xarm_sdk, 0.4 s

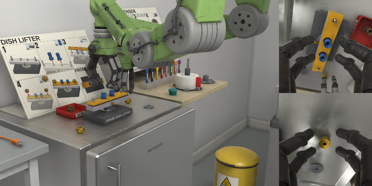R 567 -218 46, 0 0 -100, 24 -97 0, 35, tips 18 -25 147, 18 26 146, -18 26 147, -18 -26 147. L 510 -15 132, 0 0 -100, 98 18 0, 36, tips 18 26 147, 18 -26 146, -18 -26 146, -18 26 146. Base. Camera -214 927 422, 51 -82 -27, -85 -53 1
right.set_servo_cartesian([567.3, -218.4, 45.8, -179.8, 0.1, 14.1])
right.set_gripper_position(237)
right.move_thumb(18.4, -25.5, 146.8)
right.move_index(18.4, 25.6, 146.4)
right.move_middle(-18.4, 26.0, 146.6)
right.move_ring(-18.4, -25.8, 146.7)
left.set_servo_cartesian([510.0, -14.9, 132.4, 179.9, 0.0, 100.1])
left.set_gripper_position(242)
left.move_thumb(18.3, 26.1, 146.6)
left.move_index(18.4, -25.8, 146.2)
left.move_middle(-18.4, -26.1, 146.4)
left.move_ring(-18.4, 25.8, 146.5)
base.move(0.0, 0.0, 0.0)

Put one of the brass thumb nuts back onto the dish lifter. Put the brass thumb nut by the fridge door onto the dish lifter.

right.set_servo_cartesian([566.9, -218.0, 41.0, -179.8, 0.1, 14.1])
right.set_gripper_position(235)
right.move_thumb(18.4, -25.6, 146.8)
right.move_index(18.4, 25.7, 146.4)
right.move_middle(-18.4, 26.1, 146.5)
right.move_ring(-18.4, -25.9, 146.7)
left.set_servo_cartesian([505.6, 7.7, 130.1, 179.9, 0.0, 115.7])
left.set_gripper_position(243)
left.move_thumb(18.3, 25.9, 146.7)
left.move_index(18.4, -26.1, 146.2)
left.move_middle(-18.4, -26.2, 146.5)
left.move_ring(-18.4, 26.1, 146.5)
base.move(0.0, -0.1, 0.0)
